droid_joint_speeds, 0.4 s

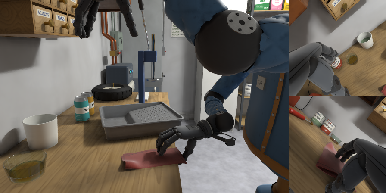R joints 33 25 -83 115 -38 -71 77, 421 8 0, 56 14 -82, 78 26 57, 68, tips 17 2 124, 27 87 125, 6 87 125, -16 88 121. L joints 88 15 -38 86 41 -116 39, 582 138 394, 0 0 -100, -100 0 0, 96, tips 17 13 122, 29 -106 123, 6 -107 125, -18 -107 121. Torso joints 426. Camera 460 645 365, 7 -97 -24, -100 -7 -1

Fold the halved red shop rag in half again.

[-0.01, 0.02, 0.00, 0.05, -0.01, -0.02, -0.02, 0.36, 0.000, 0.000, 0.000, -0.001, -0.016, 0.000, 0.000, -0.017, 0.000, 0.001, -0.016, 0.000, 0.00, 0.00, 0.00, 0.00, 0.00, 0.00, 0.00, 0.00, 0.000, 0.000, 0.000, 0.000, 0.000, 0.000, 0.000, 0.000, 0.000, 0.000, 0.000, 0.000, 0.000]
